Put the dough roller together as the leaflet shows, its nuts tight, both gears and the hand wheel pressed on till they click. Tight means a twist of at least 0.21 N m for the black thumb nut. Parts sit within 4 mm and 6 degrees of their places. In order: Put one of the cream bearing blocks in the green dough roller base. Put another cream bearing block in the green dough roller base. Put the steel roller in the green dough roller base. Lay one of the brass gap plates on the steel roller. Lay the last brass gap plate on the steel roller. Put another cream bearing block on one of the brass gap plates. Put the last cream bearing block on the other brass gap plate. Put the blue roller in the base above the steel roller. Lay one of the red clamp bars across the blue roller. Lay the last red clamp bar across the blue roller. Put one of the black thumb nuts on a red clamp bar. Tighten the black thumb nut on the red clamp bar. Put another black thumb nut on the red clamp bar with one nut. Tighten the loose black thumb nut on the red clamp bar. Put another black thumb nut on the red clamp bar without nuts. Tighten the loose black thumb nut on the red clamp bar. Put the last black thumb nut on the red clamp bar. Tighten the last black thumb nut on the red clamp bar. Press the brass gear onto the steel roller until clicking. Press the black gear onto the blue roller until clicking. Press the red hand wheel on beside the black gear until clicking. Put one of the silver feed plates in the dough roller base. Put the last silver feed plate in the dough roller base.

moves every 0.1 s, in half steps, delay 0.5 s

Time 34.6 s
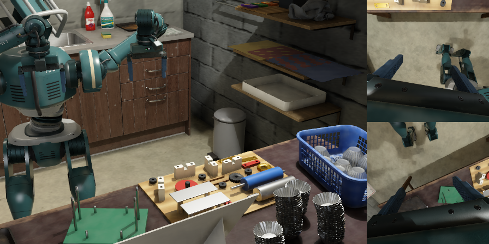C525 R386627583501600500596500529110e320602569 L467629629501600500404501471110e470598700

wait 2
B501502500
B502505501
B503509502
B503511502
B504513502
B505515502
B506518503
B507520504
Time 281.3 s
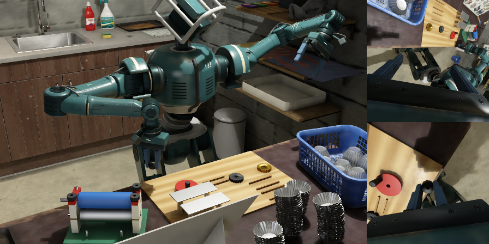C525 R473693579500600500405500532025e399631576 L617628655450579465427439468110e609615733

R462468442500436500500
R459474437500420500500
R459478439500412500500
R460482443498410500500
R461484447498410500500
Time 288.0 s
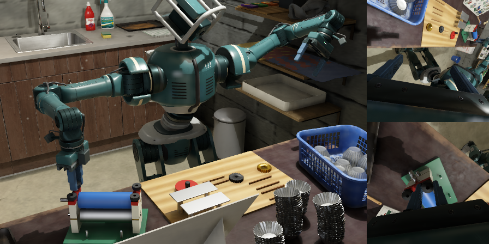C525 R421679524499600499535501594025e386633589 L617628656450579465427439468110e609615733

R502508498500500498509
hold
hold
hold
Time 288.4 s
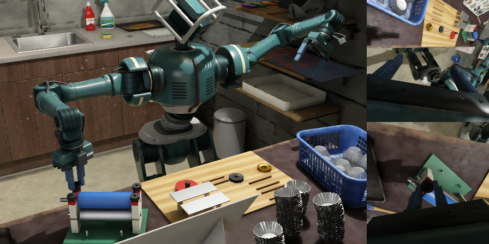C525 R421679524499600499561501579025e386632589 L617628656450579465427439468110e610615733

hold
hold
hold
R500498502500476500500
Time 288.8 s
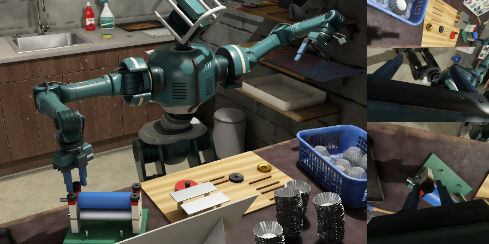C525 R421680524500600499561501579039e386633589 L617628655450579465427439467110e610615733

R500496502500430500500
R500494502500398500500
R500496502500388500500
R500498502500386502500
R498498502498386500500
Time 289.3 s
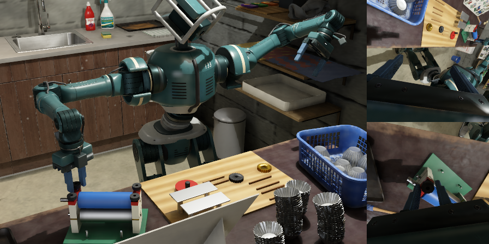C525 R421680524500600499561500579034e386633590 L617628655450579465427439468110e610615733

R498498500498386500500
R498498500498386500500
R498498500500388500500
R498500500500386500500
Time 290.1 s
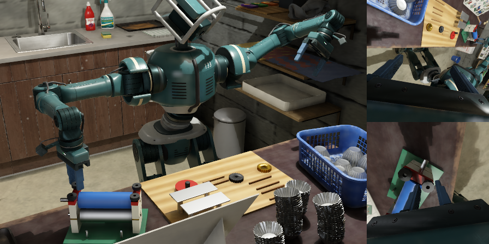C525 R421678524500600499426500567034e386633590 L617627655450579465427439468110e610615733

R500500500500386500500
R500498500498386500500
R500502500498386500500
R500500500500388500500
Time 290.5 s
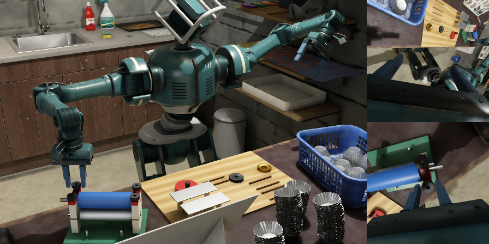C525 R421678524500600500402500479034e386633590 L617628655450579465427439468110e610615733

R500500500500386500500
R500500500498386500500
R500500500498384500500
R500500500500386500500
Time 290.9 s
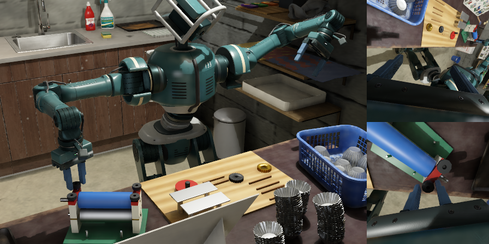C525 R421678524500600500451500413034e386633590 L617628655450579465427439468110e610615733

R500500500500386502500
R500500500500388500500
R500500500500386500500
R500500500498384500500
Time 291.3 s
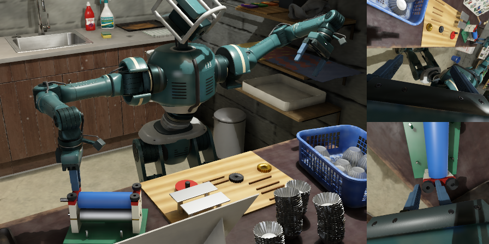C525 R421678524500600499523499403034e386633590 L617628655450579465427439468110e610615733

R500500500498410500500
R500500500500458500500
hold
hold
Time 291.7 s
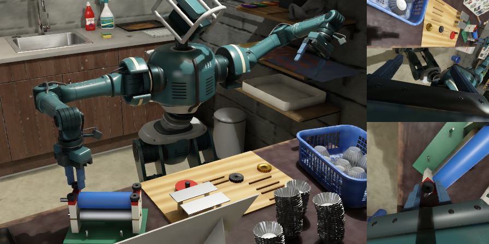C525 R421678524500600500588500452034e386633590 L617628655450579465427439468110e610615733

R500500500500500500500
hold
hold
R500500500500500500466
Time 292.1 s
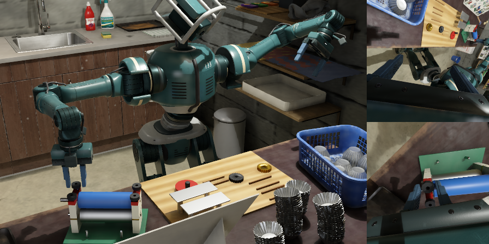C525 R421678524500600500599500512034e386633590 L617628655450579465427439468110e610615733

hold
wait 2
R500500500500526500500
R500500500500570500500
R500500500500602500500
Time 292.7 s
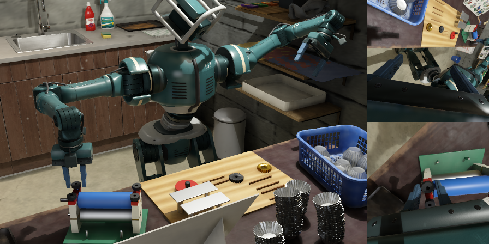C525 R421678524500600500599500512031e386633590 L617628655450579465427439468110e610615733

R500500500500612500500
R500500500500616500500
R500500500502614500500
R500500500502614500500
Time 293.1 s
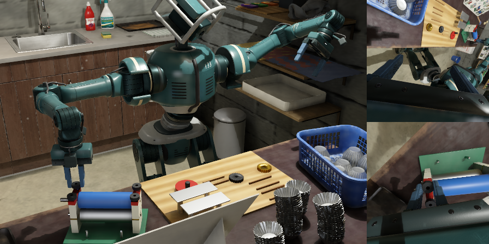C525 R420678524500600500600500498025e386633590 L617628655450579465427439468110e610615733

R500500500500614500500
R500500500500614500500
R500500500500614498500
R500500500500614498500
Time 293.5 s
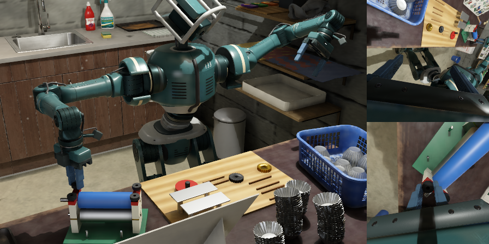C525 R421678524500600499574500432025e386633590 L617628655450579465427439468110e610615733

R500500500502614498500
R500500500502614500500
R500500502502614500500
R500500502500614498500
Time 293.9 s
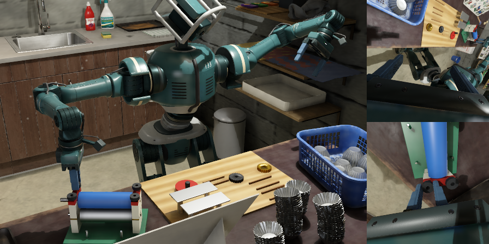C525 R421678524499600499498499400025e386634590 L617628655450579465427439468110e610615733

R500500502500614498500
R500500502502614498500e500494500
R500500502502614498500
R500500502502612498500
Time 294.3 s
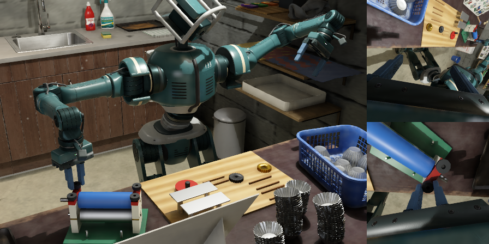C525 R420678524499600499424499435025e386634589 L617628655450579465427439468110e610615733

R500500502502614498500
R500500502502616498500
R500500502500614498500
R500500502500614498500
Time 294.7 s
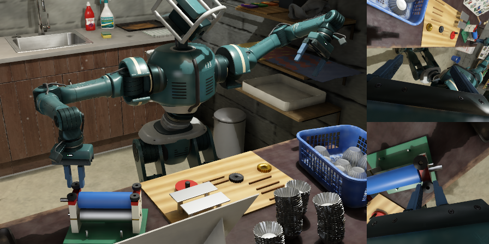C525 R420678524499600499403499524025e386633590 L617627655450579465428439467110e609614733

R500500502502614498500
R502500502502614498500
R502500500500614500500
R502500500500590500500
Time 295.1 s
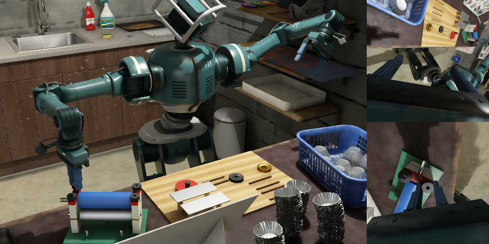C525 R420678524499600499454500589025e386634590 L617628655450579465427439467110e609614733

R500500500500544498500
hold
hold
hold
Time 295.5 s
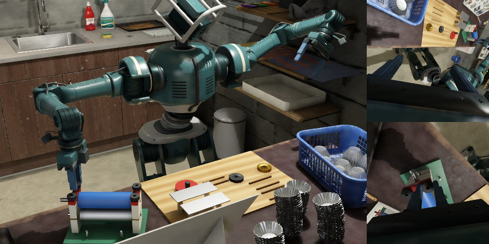C525 R420678524499600499525501597025e386634590 L617628655450579465427439468110e609614733

hold
R502500500
R502502500
hold
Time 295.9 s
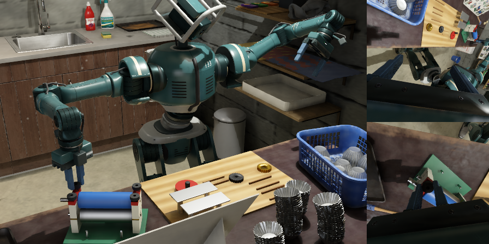C525 R420678524499600499562501579025e386634590 L617628655450579465427439468110e609614733

hold
R502502500500500500515
R502502500500500500509
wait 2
R498498500500474500500
R498498500500430500500
R498498500500398500500
R500500500500388500500
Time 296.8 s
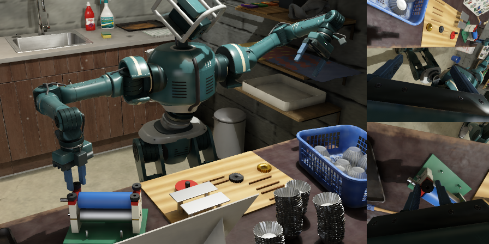C525 R421678524499600499562501579034e386634590 L617628655450579465428439468110e609614733

R500500500500386500500
R500500500500386500500
R500500500498386500500
R500500500498386500500
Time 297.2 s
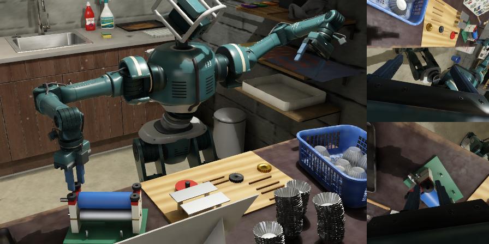C525 R420678524499600499532501595034e386634590 L617628655450579465427439468110e609614733

R500500500498386502500
R500500500500386502500
R500500500500386500500
R500500500500386500500
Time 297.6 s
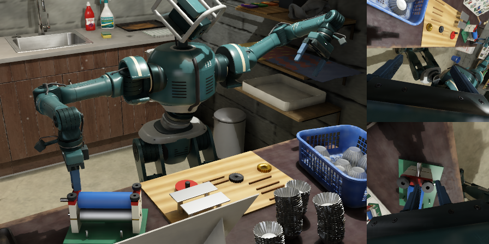C525 R420678524500600500451500587034e386634590 L617628655450579465427439468110e609614733

R500500500500384500500
R500500500500386500500
R500500500498388500500
R500500500498388500500
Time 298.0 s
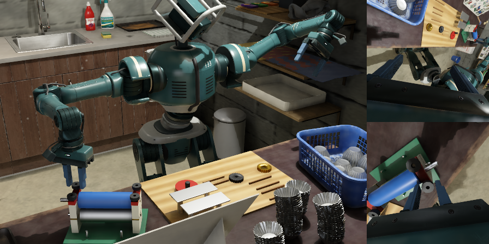C525 R420678524499600500402499521034e386634590 L617628655450579465428439468110e609614733

R500500500500386500500
R500500500500386500500
R500500500500388500500
R500500500500388502500e500492500 Le500502500
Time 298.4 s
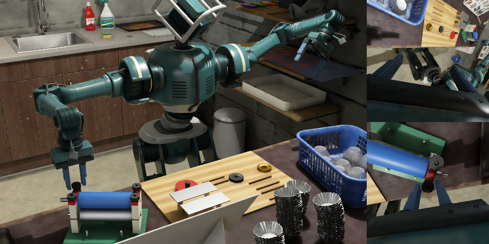C525 R420678524500600500420499440034e386635589 L617628655450579465428439468110e609614733

R500500500498386502500
R500498500498386500500
R500502500500386500500
R500500500500386500500
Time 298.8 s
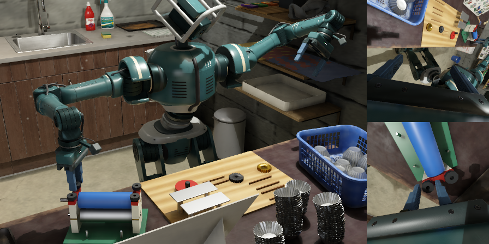C525 R420678524500600499492499400034e386635590 L617628655450579465427439468110e609614733

R500500500500386500500
R500500500500386500500
R500500500500412500500
R500500500500456502500
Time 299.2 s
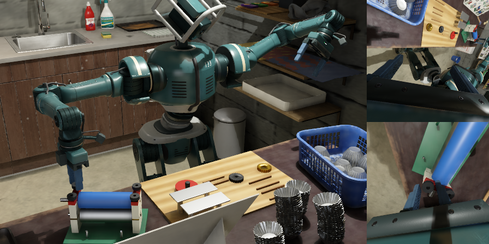C525 R420678524499600499576500435034e386634590 L617628655450579465428439468110e610615733

R500500500500488502500
hold
hold
R500500500500502500466
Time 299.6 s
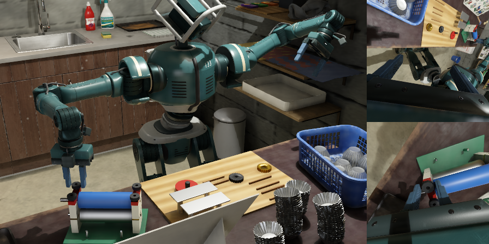C525 R420678524500600499600500501034e386634590 L617628655450579465427439468110e610615733

hold
hold
hold
R500500500500524500500
